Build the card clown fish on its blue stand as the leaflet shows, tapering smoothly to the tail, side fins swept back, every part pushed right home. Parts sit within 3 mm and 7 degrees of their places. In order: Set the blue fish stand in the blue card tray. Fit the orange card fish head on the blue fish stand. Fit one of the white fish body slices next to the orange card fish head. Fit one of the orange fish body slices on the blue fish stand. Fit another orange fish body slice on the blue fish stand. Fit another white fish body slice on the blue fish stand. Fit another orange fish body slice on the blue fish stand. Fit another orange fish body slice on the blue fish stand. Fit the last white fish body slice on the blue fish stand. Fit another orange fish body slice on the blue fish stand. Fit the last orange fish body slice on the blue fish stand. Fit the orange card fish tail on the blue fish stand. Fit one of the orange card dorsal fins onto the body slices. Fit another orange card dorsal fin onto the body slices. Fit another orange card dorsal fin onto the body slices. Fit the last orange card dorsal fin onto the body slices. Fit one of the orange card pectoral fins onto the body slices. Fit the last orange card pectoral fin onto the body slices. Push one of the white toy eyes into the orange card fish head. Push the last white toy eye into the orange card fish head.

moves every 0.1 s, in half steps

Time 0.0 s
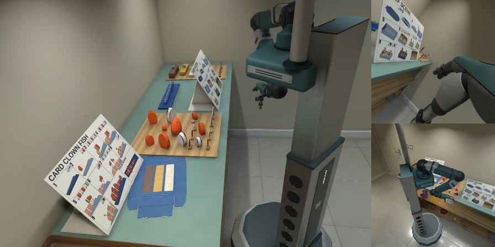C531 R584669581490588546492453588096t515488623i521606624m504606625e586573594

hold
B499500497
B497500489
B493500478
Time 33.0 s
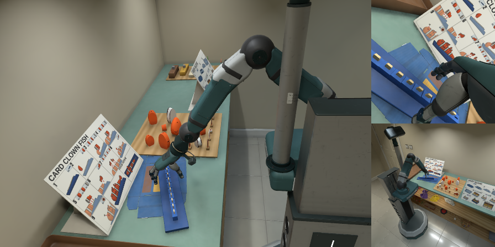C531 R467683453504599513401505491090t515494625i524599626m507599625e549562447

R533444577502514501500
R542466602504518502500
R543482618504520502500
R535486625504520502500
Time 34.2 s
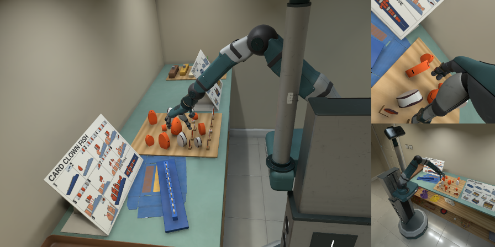C531 R477671531508598519405502531090t515494625i524599626m507599625e559562476

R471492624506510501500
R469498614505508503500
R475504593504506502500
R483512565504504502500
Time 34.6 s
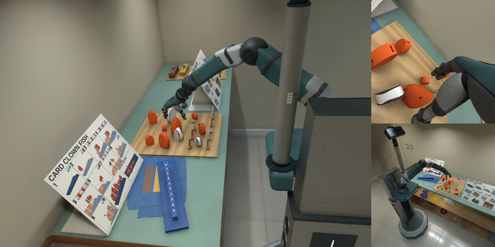C531 R471671553509597521407501537090t515494625i524599626m507599625e555574486

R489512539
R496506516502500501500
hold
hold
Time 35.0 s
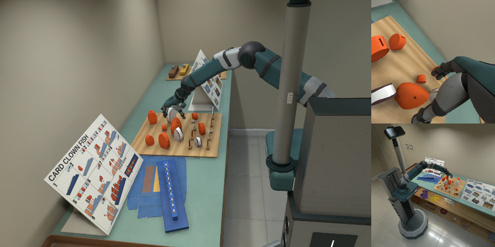C531 R470672556509597522407500537090t515494625i524599626m507599625e554578489

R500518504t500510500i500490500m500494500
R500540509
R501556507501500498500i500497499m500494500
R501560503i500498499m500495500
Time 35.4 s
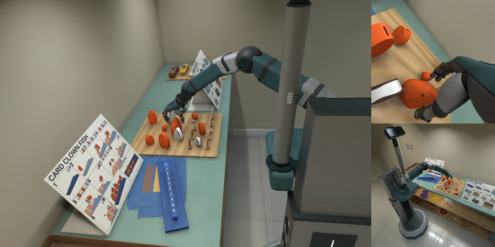C531 R470681558509597522407501537073t515504625i524591625m507593625e552583490

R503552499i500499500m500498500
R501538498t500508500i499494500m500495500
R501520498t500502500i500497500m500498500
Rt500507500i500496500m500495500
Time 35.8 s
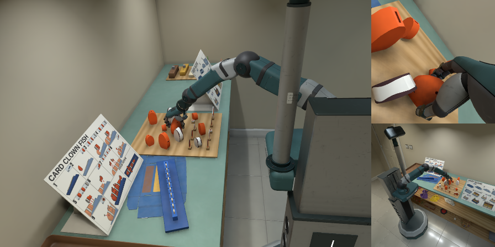C531 R470688557509597522407501537064t515508625i524587625m507589625e551587492

Rt500496499i500502500m500500501
Rm500501500
R500500500t500504500i500494500m500495500
Rt500506500i500494500m500495499
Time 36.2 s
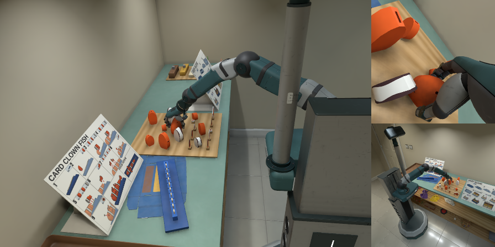C531 R470688557509597522407500537061t515509624i524584625m507585625e551587492

Ri500495500m500495500
Rt500504500i500495500m500495500
Rt500504500i500495500m500495500
Rt500504500i500495500m500495500
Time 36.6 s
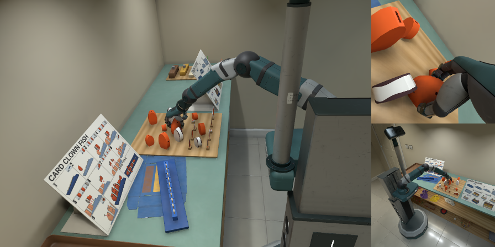C531 R470688557509597522407500537050t515513624i524578625m507579625e551588492

Rt500499500i501500500m499500500
Rt500505500i500499500m500499500
Rt500511499i499496500m500496499
Rt501514499i499494500m500494499
R500496500
R500474500t501513498i500492499m500492499
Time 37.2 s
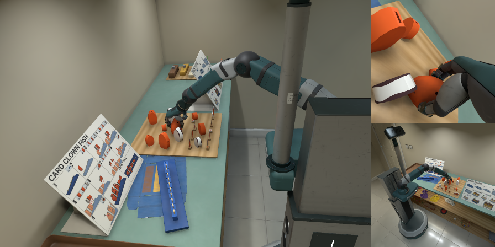C531 R470688557509597522407500537048t515515624i524578626m506580625e551587492

R501446498
R502416487500498500500i499492499
R504404471500496500500t501514498
R507420434500492500500
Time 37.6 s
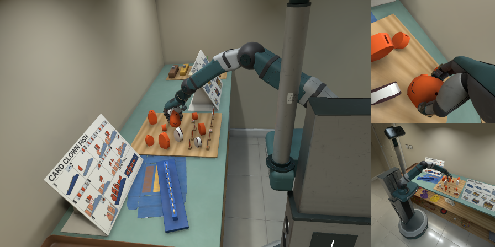C531 R471672554509597523407500536048t515515624i524577626m507579625e554577488

R511452398500488500500
R512478378500484500500
R513494372498484499500
R514500370498482499500
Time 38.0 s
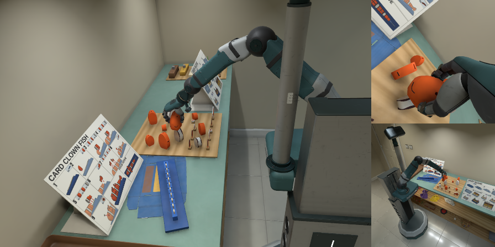C531 R473666530506597524403499526048t515515624i524577625m507579625e559562476

R514500370498482499500
R514500366498480499500
R514500366498478499500
R514500366498478499500
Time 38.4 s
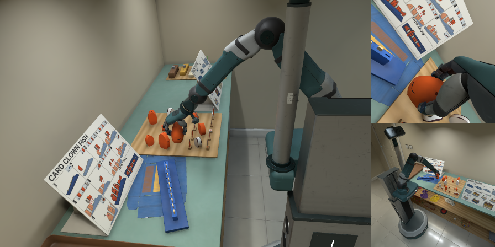C531 R476666503502597525401500511048t515515624i524577625m507579625e563553464

R513498368498478499500
R512498367498476499500
R510502366498474499500
R512506367498474499500
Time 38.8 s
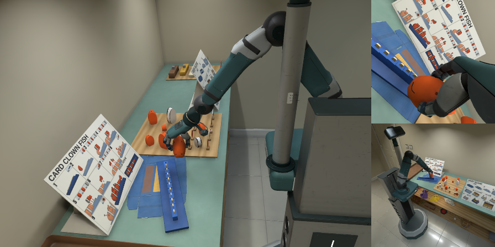C531 R479665475498597525400500493048t515515624i524577625m507579625e566548453

R513508372498476499500
R511506389498478499500
R510504411498482499500
R503502445500490500500
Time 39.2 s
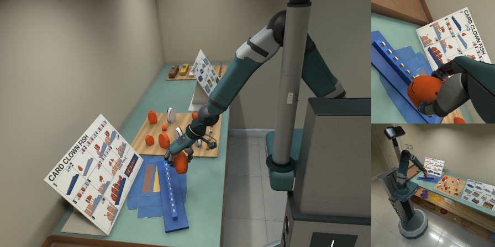C531 R481667453495597524403500478048t515515624i524577625m507579625e567547446

R501500476500496500500
hold
hold
hold
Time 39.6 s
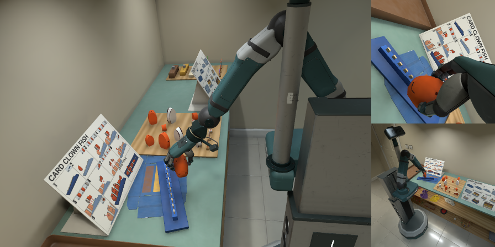C531 R481667450494597524403500476048t515515624i524577625m507579625e567547445

hold
hold
R498500499500500500500
hold
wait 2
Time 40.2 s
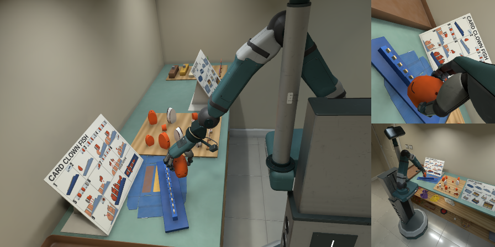C531 R481667450494597523403500476048t515515624i524577625m507579625e567547444

B496500497
B483500490
B469501481
R501500494 B461501477
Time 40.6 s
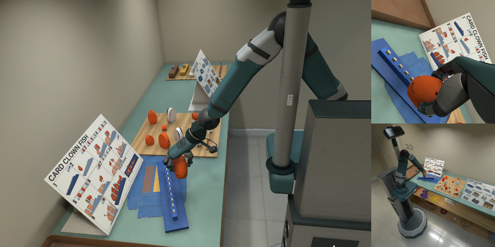C531 R480667447495597523402500479048t515515624i524577625m507579625e566547439

B464501480
B477500487
B488500497
B485500507
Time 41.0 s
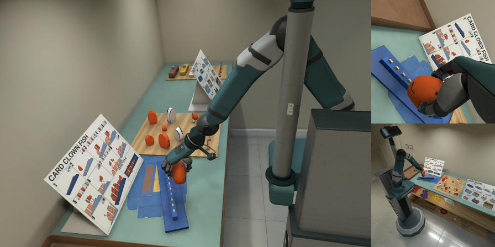C531 R479667441496597524402500483048t515515624i524577625m507579625e565547430

B471500516
B462499520
B464499520
B476500512
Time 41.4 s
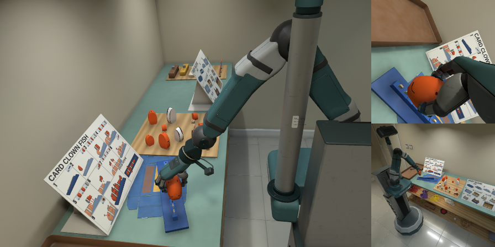C531 R475667420495597524403500477048t515515624i524577625m507579625e561547414

hold
hold
hold
hold
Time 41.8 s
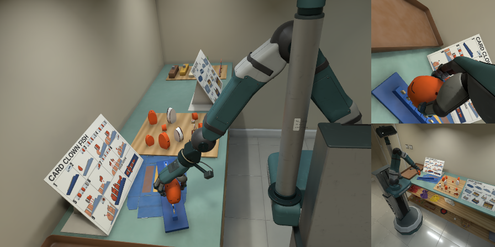C531 R475667418495597523403500477048t515515624i524577625m507579625e561547412

hold
R500500500
hold
hold
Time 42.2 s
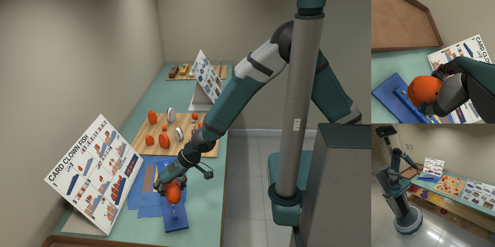C531 R474667418495597523403500477048t515515624i524577625m507579625e561547412

R495518493
R488538487500498500500
R489548490
R496544496
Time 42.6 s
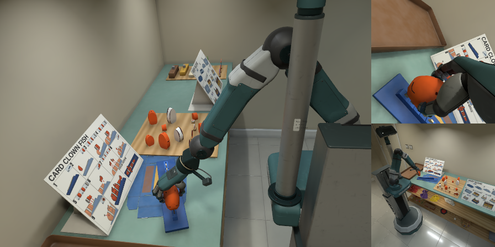C531 R473674416495597523403500476048t515515624i524577625m507579625e555551411

R499526497
hold
hold
R502498501500500500500
hold
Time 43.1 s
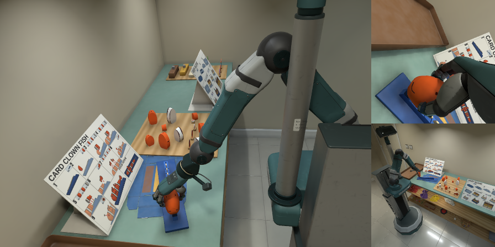C531 R473677416494597523403500476048t515515624i524577625m507579625e553552411

hold
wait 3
R502502501
R502506501
R504510500498502499500
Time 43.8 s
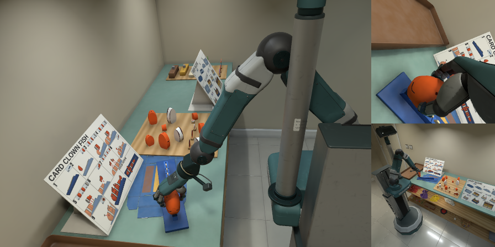C531 R473678416494597523403500476048t515515624i524577625m507579625e552553411

R503510499
R500510500
R500512500
R502512501
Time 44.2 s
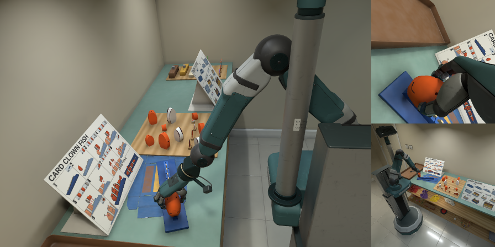C531 R473680416495597523403500477048t515515624i524577625m507579625e551554412

R500510500
R500510500
hold
hold
R500500500
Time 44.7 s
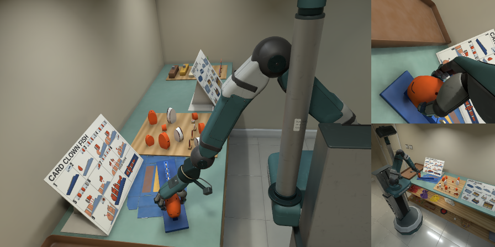C531 R473682416495597523403500477048t515515624i524577625m507579625e550555412

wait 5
R502500501t500508499i500496499m500496499
Rt500501500i500499500m500499500
Rt500498500i500502500m500502500
Rt500496500i500504500m500504500
Rt500491500i500510500m500509500
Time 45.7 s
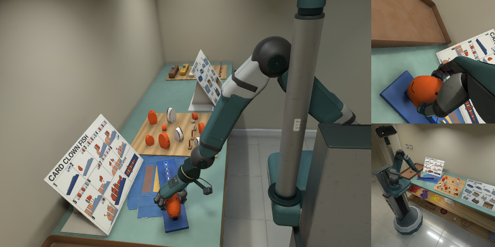C531 R473682416495597523403500477053t515512624i524580625m507581626e550555412

Rt500491500i500510500m500509500
Rt500494500
Rt500498500m500502500
hold
hold
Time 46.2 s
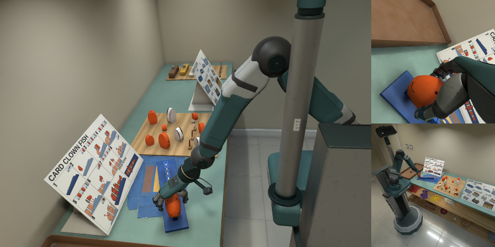C531 R473682416495597523403500477070t515504624i524590625m507589626e550555412

R500490500
R500472500
R500444500
R500416500
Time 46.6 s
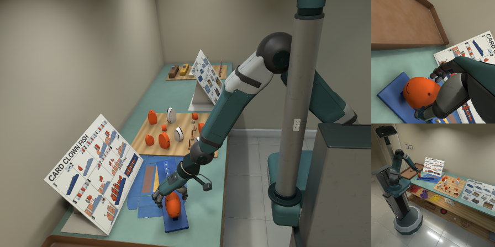C531 R473676416495597523403500477070t515504624i524590625m507589626e554551411

R492416498506492501500
R475448496520474505500
R460480495531460509500
R454498494536456509500
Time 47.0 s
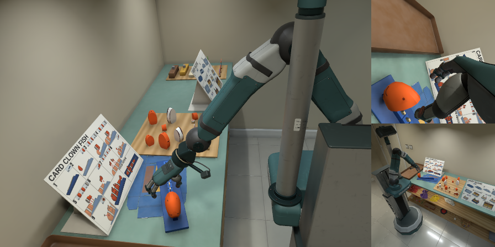C531 R468663416487593534408501461070t515504624i524590625m507589626e560548410

R454502493536456509500
R456502493538458510500
R457502496538458513500
R456504493537460512500
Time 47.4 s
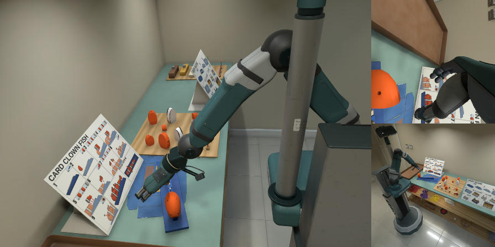C531 R457663416467579551425510435070t515504624i524590625m507589626e554551409

R459504493535464511500
R468504493529470508500
R478500495521480506500
R492500498510490503500
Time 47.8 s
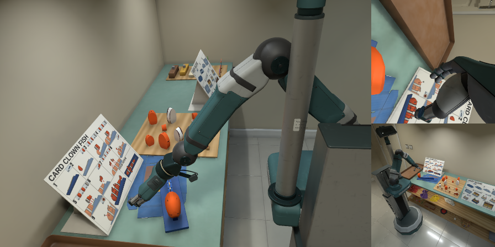C531 R449663415450565558440522423070t515504624i524590625m507589626e550555408

hold
R500500500
hold
B501500500
B505500500
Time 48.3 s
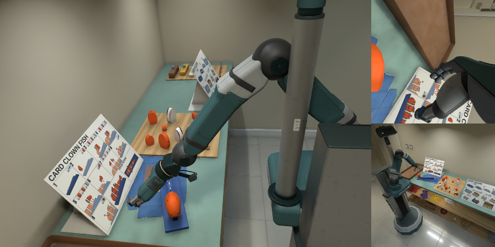C531 R449663415449564558441523423070t515504624i524590625m507589626e549555408

B512500500
B519500499
B525500497
B531500496
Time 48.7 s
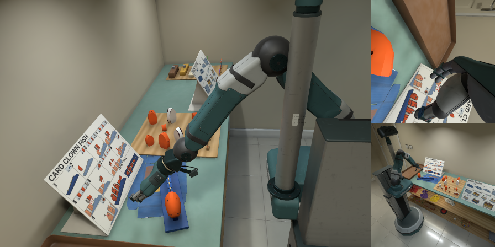C531 R450663421449564558441523422070t515504624i524590625m507589626e551555415

B537500496
B543499497
B548499497
B553499499
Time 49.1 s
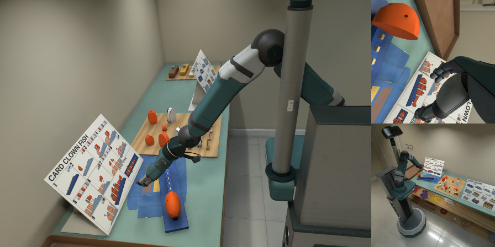C531 R453663440449564558441523423070t515504624i524590625m507589626e554555433

B557500500
B561500501
B565500500
B568499499
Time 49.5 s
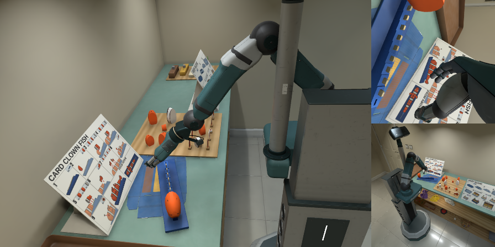C531 R457663466449564558441523423070t515504624i524590625m507589626e558555459

B570499500
B572500502
B573500502
B573500500
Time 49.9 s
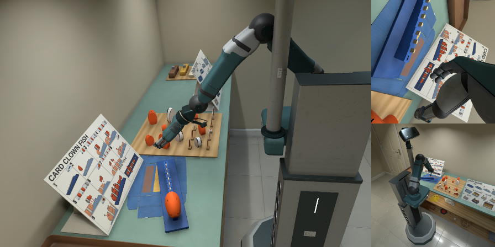C531 R463663496449564558441523423070t515504624i524590625m507589626e563555490

B573500500
B572500501
B570500500
B569500500
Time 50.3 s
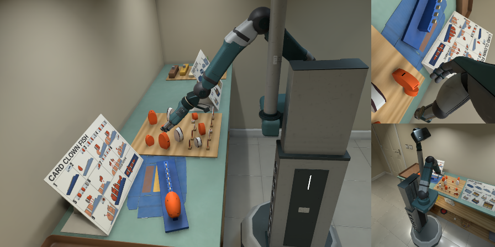C531 R468663527449564558441523423070t515504624i524590625m507589626e568555521

B567500500
B564500500
B560500500
B555500501
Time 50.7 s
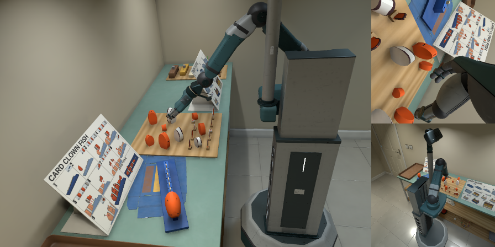C531 R472663555449564558441523423070t515504624i524590625m507589626e573555548

B551500501
B546500500
B540500500
B535500500
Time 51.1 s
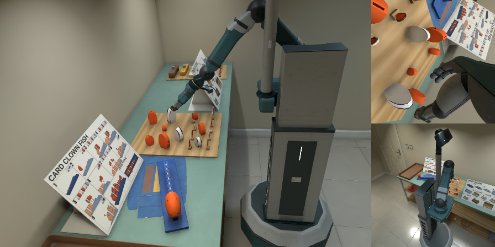C531 R476663575449564558441523423070t515504624i524590625m507589626e576555568

B529500500
B522500500
B516500500
B510500500
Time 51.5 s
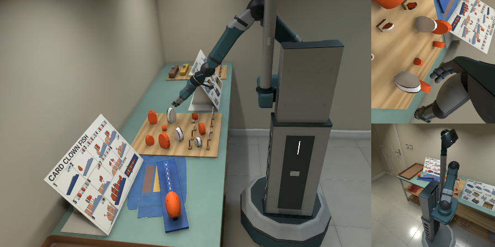C531 R477663585449564558441523423070t515504624i524590625m507589626e578555579

hold
hold
hold
hold
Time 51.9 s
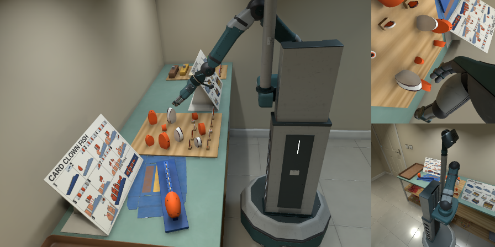C531 R477663586449564558441523423070t515504624i524590625m507589626e578555580

hold
R485506499t500492500i500508500m500509500
R467516499t500484499i500516499m500517500
R452526502
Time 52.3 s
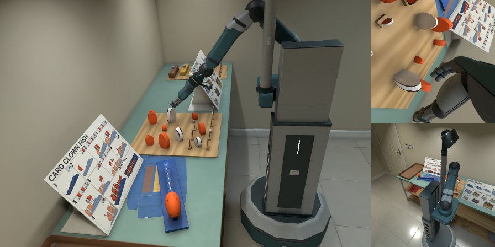C531 R474665586449564558441523423088t515496625i524599626m507598626e575557579

R445530503
R456532502
R475528501
R489516499499500502500t500499500
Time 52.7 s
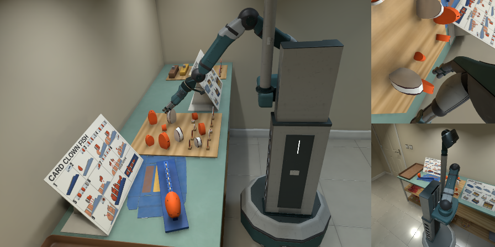C531 R465671587450564558441523423096t515488623i524606624m507606626e568565580

hold
hold
hold
R496518503500500500500t500507502i500495501m500494500
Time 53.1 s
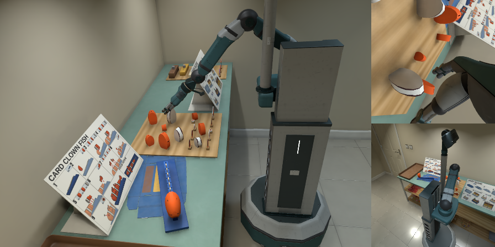C531 R464673587449564558440523423096t515488623i524605624m507606626e567566580

R493538505t500514502i500488501m500488500
R495554506i500487501m500489500
R501558503t500505501i500498500m500501500
R503550499500500500500t500505501i500500501m500499500
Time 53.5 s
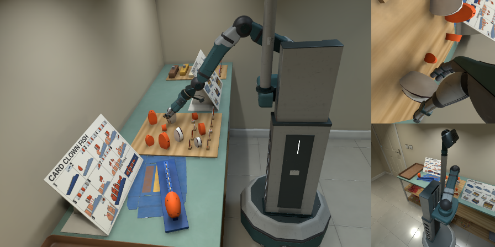C531 R463684588450564558440523423080t515501626i524595626m507598626e562573580

R501536498t500496499i500497500m500496500
R501518498t500501498i500498500m500496500
R501506498t500498499i500499499m500496500
Rt500501499i500499499
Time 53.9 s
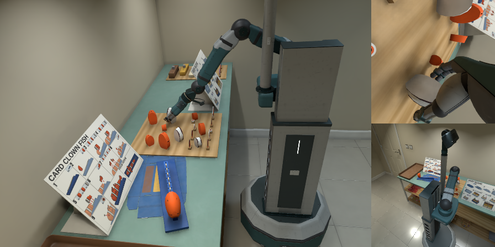C531 R463688588450564558440523423077t515501625i524592626m507592626e560576580

Rt500501500i500501500m500499500
Rt500514500i500495500m500493499
Rt500504500m500495500
Rt500502500i500496500m500495500
